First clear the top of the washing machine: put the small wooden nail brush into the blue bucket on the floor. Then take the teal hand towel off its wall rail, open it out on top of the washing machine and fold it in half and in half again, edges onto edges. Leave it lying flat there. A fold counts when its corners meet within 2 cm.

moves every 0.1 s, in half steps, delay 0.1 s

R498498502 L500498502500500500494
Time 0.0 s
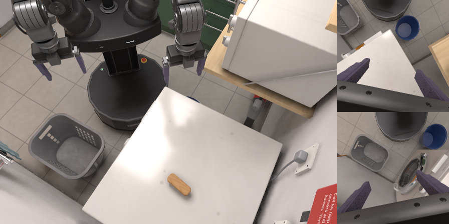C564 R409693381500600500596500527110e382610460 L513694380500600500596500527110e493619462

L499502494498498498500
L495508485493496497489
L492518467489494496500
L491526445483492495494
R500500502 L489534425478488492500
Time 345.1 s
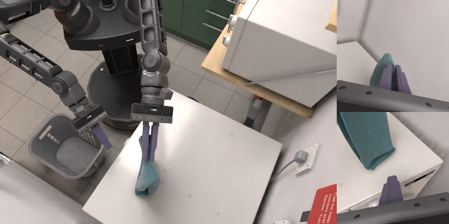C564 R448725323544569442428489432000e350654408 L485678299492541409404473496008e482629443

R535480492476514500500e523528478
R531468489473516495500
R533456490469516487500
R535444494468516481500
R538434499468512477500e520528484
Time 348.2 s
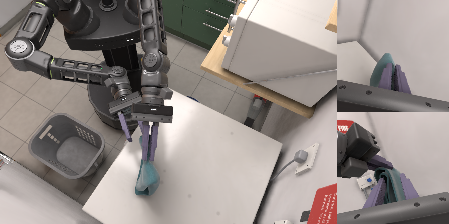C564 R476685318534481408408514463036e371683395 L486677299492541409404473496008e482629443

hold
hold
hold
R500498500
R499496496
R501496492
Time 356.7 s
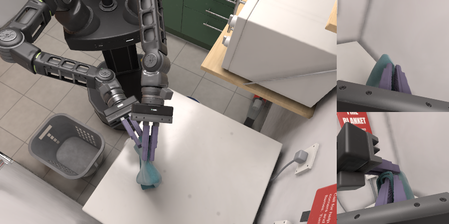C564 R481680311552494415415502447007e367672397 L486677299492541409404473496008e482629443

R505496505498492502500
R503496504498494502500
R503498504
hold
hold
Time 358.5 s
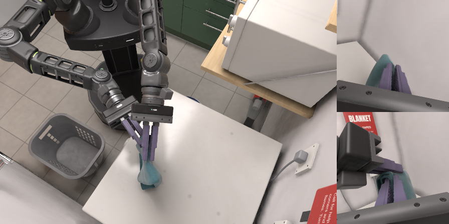C564 R483680311557495418418500443007e365672397 L485677299492541409404473496008e482629443

R496488503498500514500 L501490504496500515500
R496484503496500523500 L498486502497500521500
R496480503497500529500 L496484503497500529500
R494478503497500531500 L494482503496500533500
R492478501496500533500 L492480501494500534500
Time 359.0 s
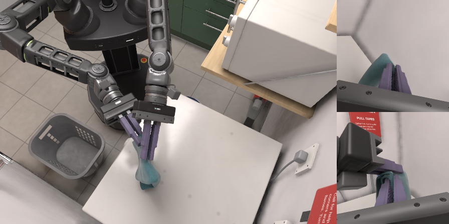C564 R481676311557504418420482443007e366660400 L485674299485536408411454497008e488629444

R485480496494500536500 L487482498494502534500
R479482494496500535500 L481486495494500534500
R472486493496500533500 L474488492494500534500e508512486
R466488490495498531500 L470490489493500532500e499514484
R463488488495498529500 L465492488493498530500
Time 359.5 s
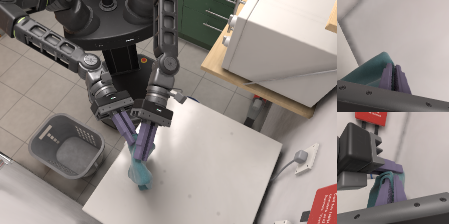C564 R476672309554518417430454445007e369641408 L480671297475525406430429500008e495631443

R462490490496496525500 L468494489494494525500
R462492492496494521500 L466494494496494521500
R460496493496494515500 L463496496496494515500
R461500495498494511500 L465498496496492511500
R469502497497494509500 L473502497495492509500
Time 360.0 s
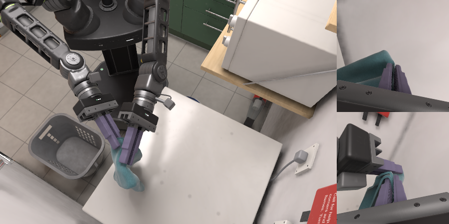C564 R465671306553525419444439444007e368632415 L470670294475516404446416500008e490632440

R482506499499494506500 L484506499497494507500
R496510501499496504500 L500510502499496504500
R509514505498498502500 L511514504
R521516506 L519514507
R528514507 L528514507
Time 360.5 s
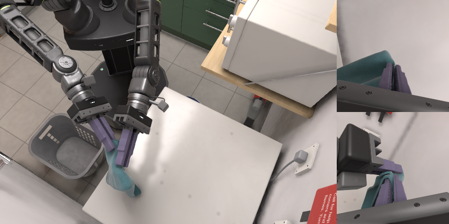C564 R463674305555526421449436443007e366633416 L469673293478513403449414499008e485633439

R532512509 L532512509
R536510508 L534510508
R536508508 L536508508
R536510510 L538508508
R536508510 L536508510
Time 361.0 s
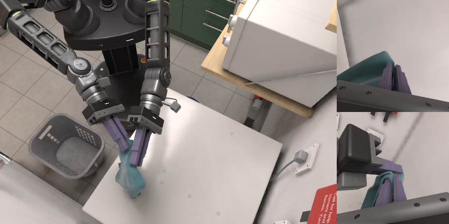C564 R472678307555526421449436443007e370635412 L478677295478513403449414499008e490634439

R536508508 L534508510
R532506509 L532506507
R526504508 L525504506
R517502505 L519502507
R511500504 L511500504
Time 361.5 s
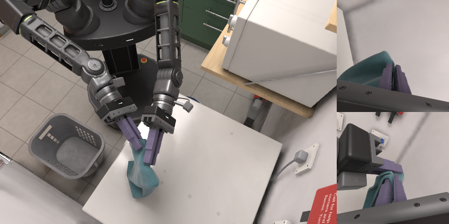C564 R481680308555526421449436443007e376637409 L487679296478513403449414499008e495634439

R505500503 L505500503
hold
hold
hold
hold
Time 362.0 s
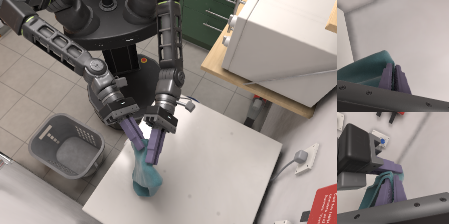C564 R482680309555526421449436443007e377638409 L488679297478513403449414499008e496634440

hold
R498496502500500500504
R498496500500500500514
R498494498
R496494499
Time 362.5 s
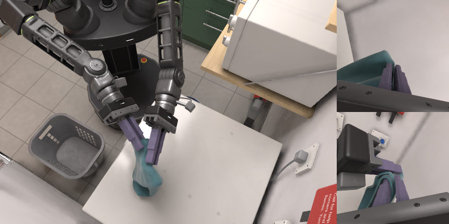C564 R482680308555527421449436443017e377638409 L488679297478513403449414499008e496634440

R496494501
R496494501
R495494505
R490492514
R486490523
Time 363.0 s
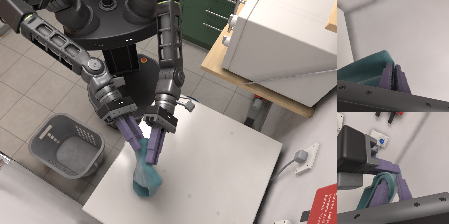C564 R480679308555527421449436443021e377637409 L488679297478513403449414499008e496634440

R484490527
R486492523
R489494518
R489498516 L498496502502500498500
R485502517 L496492503503498491500
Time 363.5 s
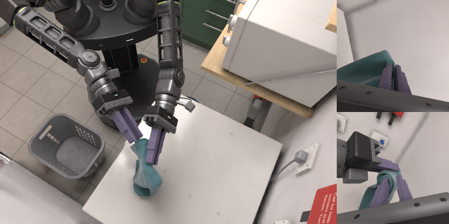C564 R477677314555526421449436443021e372634413 L488680297478514403449414499008e496634440

R476504526 L490486504503498483500
R466508536 L487482504508500478500e481486507
R462518541503504495500 L487478506510500474500e486486511
R465526545508508488500 L487478506509502470500e496488511
R473538541513514482500 L489478506509504470500
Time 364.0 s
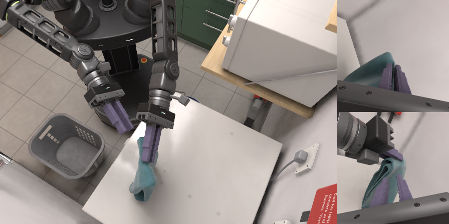C564 R468681323554526420446439443021e365631417 L485676297482524404433426494008e492631442

R482546538516518477500 L495476505507504472500
R491548532516518477500 L501478504506502477500
R494544525516518477500 L503480504504502479500
R496544525518520477505 L497482505504506479500
R498554525520522474500 L493478505506506477500
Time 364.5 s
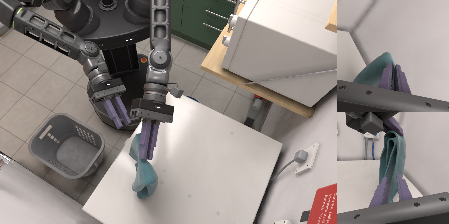C564 R465693331546528416425461446021e361636414 L484670297486533407417445493008e492629444

R504562522520522472509 L499476506507504470500
R509564517518520473500 L497474505507504468500
R512562512514518475500 L497474505505504469500
R512556508513516480500 L499476506505504469500
R511546504511514484500 L499480506504504475500
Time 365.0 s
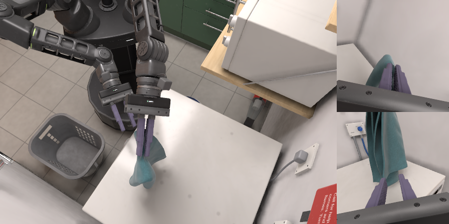C564 R466711335537532413410491458030e365650404 L483664298492542409405471495007e476628444

R509532505506508489500 L499486504503502483500
R505518503503504493500 L501492504502500489500
R500508502
hold
hold
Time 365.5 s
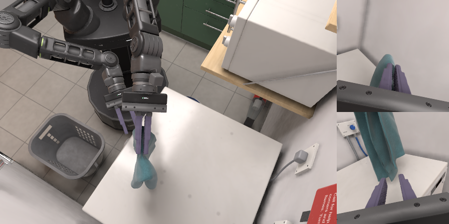C564 R468717336535534413407500463030e368658400 L483661299496545411402482496007e471629443

hold
hold
hold
R502496500500502500500
R504494497500502500497
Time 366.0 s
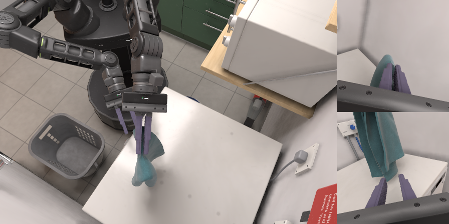C564 R468717336535534413407500463030e368658400 L483661298496545411402482495007e471629443

R507490495498504498500
R509488492496506499500
R512486488496506499500
R512484486496508499500
R512484488498508498500
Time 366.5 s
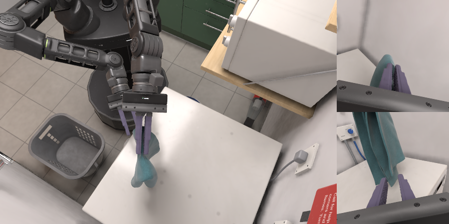C564 R470715332531531410405500468027e372658399 L483661298496545411402482495007e471629443

R510488490498506498500
R507490495
R504492497498502500500
hold
hold
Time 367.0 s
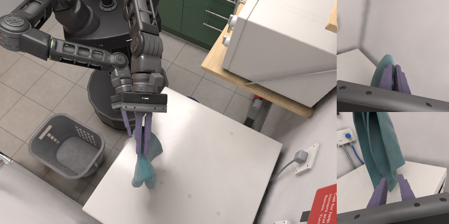C564 R472712330527530408404500472027e376659398 L483661298496545411402482495007e471629443

hold
hold
R502500498500500500497
R503502493
R506504487
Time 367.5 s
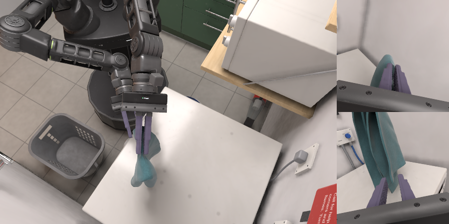C564 R472712329527530408404500472027e376659398 L483661299496545411402482495007e471629443

R507506483
R507506483
R507504483498500500500
R507504483
R505504481
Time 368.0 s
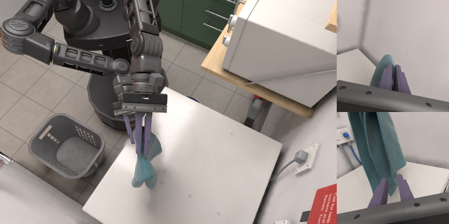C564 R474714324527529408404500472024e378662397 L483661298496545411402482495007e471629443

R505502481
R507502483
R506500487
R505500491
R501500496
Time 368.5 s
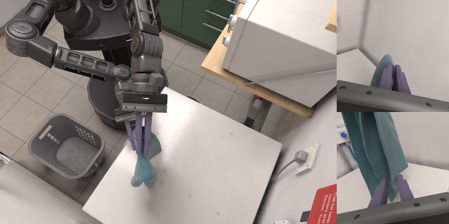C564 R476715319527529408404500472024e380664396 L483661298496545411402482495007e471629443

hold
hold
hold
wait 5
R500498502500500500476
hold
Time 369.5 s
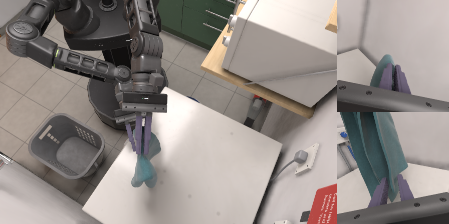C564 R476716318527529408404500472024e381664396 L483661298496545411402482495007e471629443

hold
hold
hold
hold
hold
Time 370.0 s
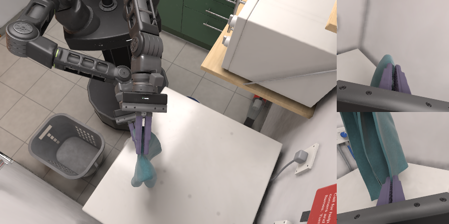C564 R476716318527529408404500472003e381664396 L483661298496545411402482495007e471629443

hold
R492490499498498502500 L503498504
R481482493497498507500 L505496503
R467470485494498513500 L507494505498498498500
R454458480491496518500 L512494508
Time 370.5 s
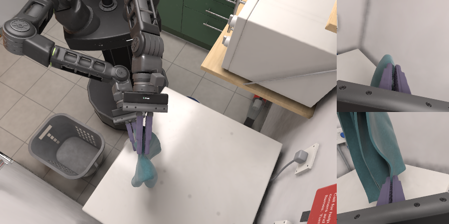C564 R473713317527529408404496471003e379662397 L484661299496544410402482495007e472629443

R443448475490494522500 L514494508498498498500
R436440472490494524500 L517492507496496501500
R438436472488494526500 L518490509496496501500
R445432475487492529500 L520490511
R456426479485494531500 L522492510498498498500
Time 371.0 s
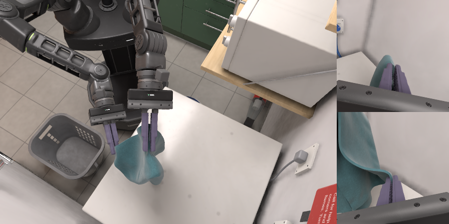C564 R457698309526525407410471467003e369649403 L488660300499542409402483493007e473626445

R464420482483494531500 L524492512496496499500
R473414484483494533500 L524490512
R478410488481494534500 L524488512496498501500
R482408491481494534500 L527490514496496501500
R482410489482494536500 L527490514496496499500
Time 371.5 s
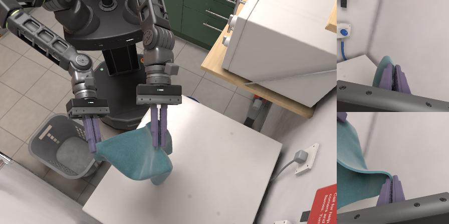C564 R448675304525517405426440469003e366635414 L494658303501539408402483491007e477624448

R486408492481494534500 L522488512496498499500
R493408495481492532500 L522486512
R504404501481492530500 L518484513498498500500
R514402508481492530500 L515482514496496499500
R522400512480490528500 L509482515494496499500
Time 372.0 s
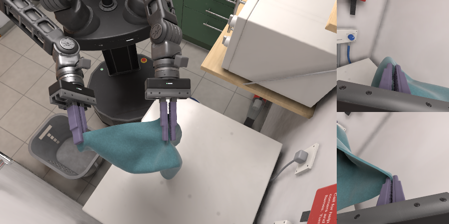C564 R447649302528509404451415478003e367625423 L500654305504536407402483489007e480621451

R527398516480490526500 L506480513
R529396517480490526500 L508478513496498499500
R531398517482490525500 L506478513496498499500
R536402520482490523500 L506478513496498501500
R538408522483492521500 L506480511496498499500
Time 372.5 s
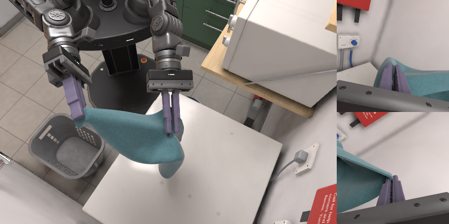C564 R455621306536500407476403491003e371619430 L502649308506532406402483488007e482618456

R545414525487492517500 L504480511494498499500
R553420527488492512500 L504480510
R560426530490492510500 L504480510496498499500
R564432532491492508500 L502480510496498499500
R567434533491492506500 L504482510496498499500
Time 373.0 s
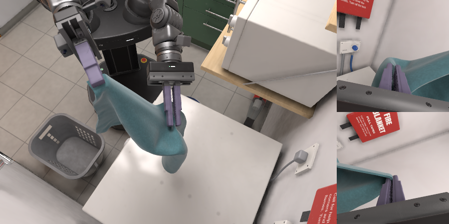C564 R470600313544495410490400500003e378617431 L503643311507528404402483488007e484616459

R565434534491494506500 L503482508496498499500
R556438531491494506500 L503486508
R547446526492494503500 L501492508498500498500
R532456521494496501500 L499498504
R519466515494498499500 L503504504
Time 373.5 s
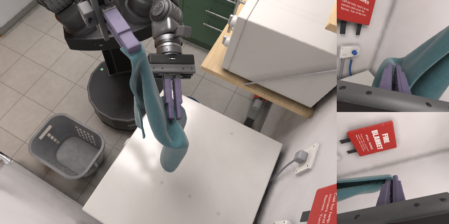C564 R486587320550494414496400505004e389619429 L503638312508523403402482488007e485615462

R508474509 L500508502
R499480506
hold
hold
hold
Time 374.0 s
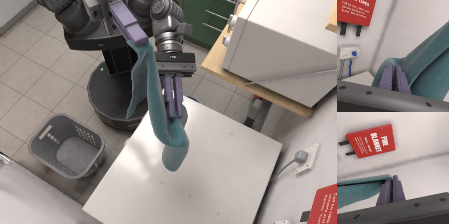C564 R488585321551493414497400507004e391619428 L503637313508523403402482488007e486614463

hold
hold
hold
hold
hold
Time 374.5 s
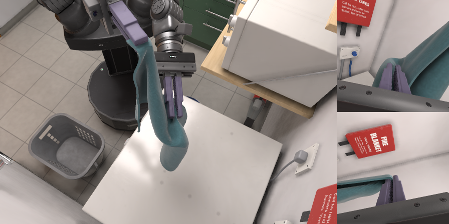C564 R488584321551493414497400507004e391619428 L503636313508523403402482488007e486614463

hold
hold
hold
hold
hold
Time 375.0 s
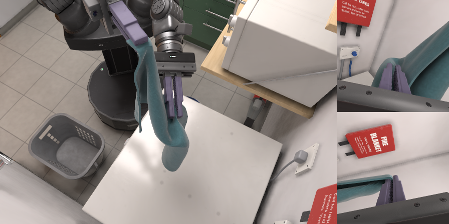C564 R488584321551493414497400507004e391619428 L503636313508523403402482488007e486614463

hold
hold
hold
hold
hold
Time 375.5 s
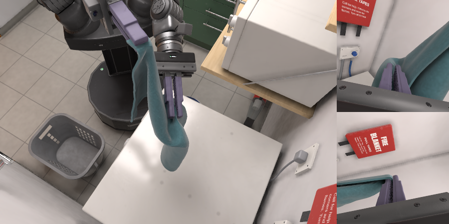C564 R488584321551493414497400507004e391619428 L503636313508523403402482488007e486614463

hold
hold
hold
hold
hold
